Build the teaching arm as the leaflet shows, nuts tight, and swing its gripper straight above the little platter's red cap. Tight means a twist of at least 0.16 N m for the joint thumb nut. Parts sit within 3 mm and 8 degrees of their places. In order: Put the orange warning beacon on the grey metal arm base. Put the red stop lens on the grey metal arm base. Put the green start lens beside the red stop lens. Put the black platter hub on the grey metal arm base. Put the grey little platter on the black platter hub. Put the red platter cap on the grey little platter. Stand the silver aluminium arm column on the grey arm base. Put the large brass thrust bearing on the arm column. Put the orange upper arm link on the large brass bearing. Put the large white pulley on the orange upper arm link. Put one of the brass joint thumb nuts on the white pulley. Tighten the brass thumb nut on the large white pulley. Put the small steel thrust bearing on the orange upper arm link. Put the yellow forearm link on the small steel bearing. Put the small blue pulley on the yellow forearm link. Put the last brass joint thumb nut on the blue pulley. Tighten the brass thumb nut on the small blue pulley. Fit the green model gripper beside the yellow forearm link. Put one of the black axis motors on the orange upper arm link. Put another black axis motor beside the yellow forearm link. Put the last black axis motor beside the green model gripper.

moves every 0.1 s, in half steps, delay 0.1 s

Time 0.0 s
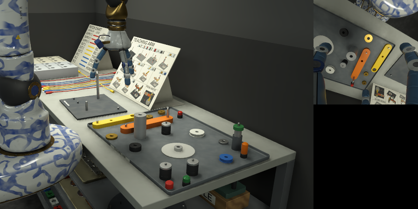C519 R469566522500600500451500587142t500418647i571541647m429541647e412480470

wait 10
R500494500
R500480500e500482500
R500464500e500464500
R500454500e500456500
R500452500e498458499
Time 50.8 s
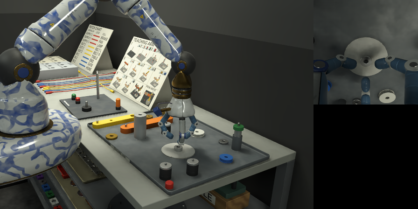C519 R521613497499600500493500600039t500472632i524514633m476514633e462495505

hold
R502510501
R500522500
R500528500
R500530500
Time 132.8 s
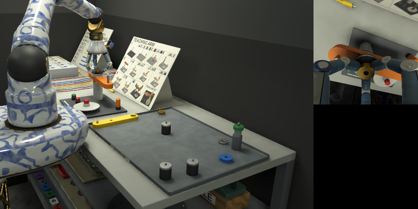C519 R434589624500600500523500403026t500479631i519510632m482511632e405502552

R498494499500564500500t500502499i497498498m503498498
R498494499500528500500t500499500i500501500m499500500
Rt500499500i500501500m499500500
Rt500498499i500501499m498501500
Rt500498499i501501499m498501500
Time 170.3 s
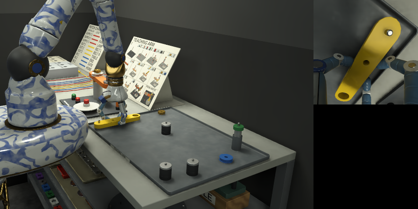C519 R464619552499600500443500582043t500466636i523516634m477516634e447483521

R500448500500544500500
R500440500500574500500e449470477
R500434500500588500500
R498434504500590500500
R496436507499590502500
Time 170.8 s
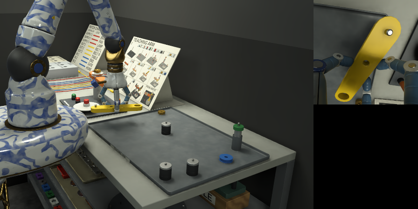C519 R464607552500600500481500598043t500466636i522516634m478516634e436476514

R494438515499590502500
R490442522500588500500
R486446529500588500500t500508497i499495499m501495499
R483452536499590502500
R482458542499590502500
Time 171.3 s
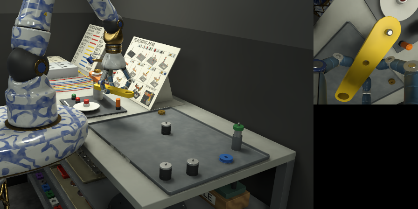C519 R461589557500600500567500575043t500466636i522515634m477516634e426471508

R479464548500590500500
R478468549500590500500
R476472553500590500500
R477476556500592500500
R475478555500590500500
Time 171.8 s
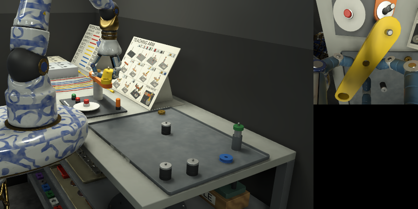C519 R456580568499600500600501508043t500466636i523515634m477515634e422472511

R475482555500588500500
R474484556500590500500
R474490556503588499500
R479498548503570499500
R482506538500550500500
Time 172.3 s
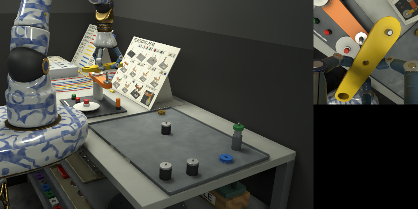C519 R450575584500600499572500431043t500466636i523515634m477515634e418475520

R490512522500526500500
R495514509
hold
hold
hold
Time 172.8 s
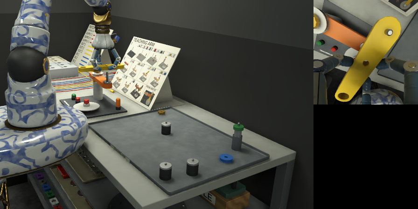C519 R447577591500600499547500412043t500466636i523515634m477515634e416478525

R500502500
R502506501502500501500
R502510501503500499500
R503510499503500499500
R501510498
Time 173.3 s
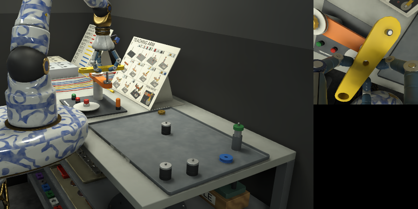C519 R447579591500600501547501412043t500466636i523515634m477515634e417478525

R500510500t500509497i499494499m501494499
R500510500
R500508500
R500508500
R500510500
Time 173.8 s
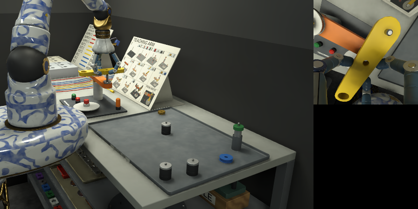C519 R447582591500600501547501412043t500466636i523515634m477515635e417478526

R500512500e493504508
R500510500
R498510499
R501510498
R500512500
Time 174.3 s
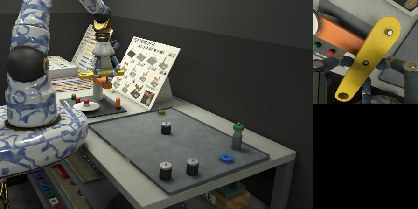C519 R447585591500600501547501412043t500466636i523515635m477515635e416479528

R500510500
R500510500
R500510500
R500510500
R500510500
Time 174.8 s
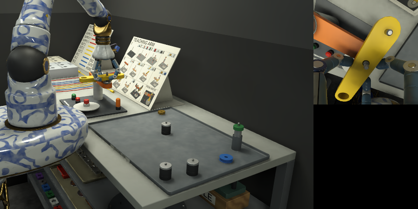C519 R447588591500600501547501412043t500466636i523515635m477515635e416480530

R500510500
R500508500
R501504498
R501502498
hold
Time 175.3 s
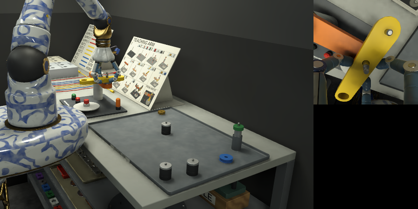C519 R447591591500600501547501412043t500466636i523515634m477515635e417481531

hold
R500490500t500507497i499496499m501496499
R500484500t500503499i500498500m500498500
R500486500t500500501i501500500m499500500
Rt500499502m499501500
Rt500499502i502501500m498501500
